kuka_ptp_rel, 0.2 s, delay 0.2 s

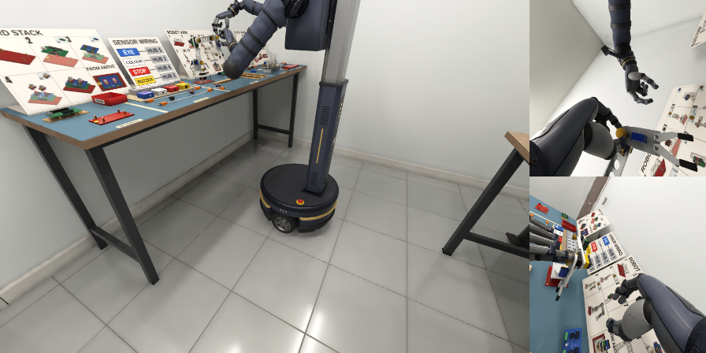R joints 80 36 -63 65 100 -60 -33, 700 -162 1103, 15 21 -97, 56 79 26, 34, tips 15 23 124, 23 71 125, 6 71 125, -10 40 66, -21 39 60. L joints 37 19 -66 97 -85 -47 74, 612 -27 1080, 100 1 -1, -1 53 -85, 5, tips 15 -32 124, 15 -61 125, 7 -44 68, -10 -40 60, -21 -39 55. Torso joints 728. Base. Camera -370 1203 1127, 39 -73 -55, -88 -48 2

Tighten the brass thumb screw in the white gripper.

R: PTP_REL {A1 -0.01, A2 0.05, A3 -0.02, A4 0.16, A5 -0.05, A6 0.04, A7 0.11}
L: PTP_REL {A1 12.24, A2 4.28, A3 -9.22, A4 4.58, A5 24.69, A6 -0.59, A7 -26.83}
L: GRIP(0.0)
L: SET_thumb({thumb_x -0.2, thumb_y 1.0, thumb_z 1.1})
L: SET_index({index_x 0.1, index_y -1.0, index_z 1.0})
L: SET_middle({middle_x 0.0, middle_y -0.1, middle_z -1.0})
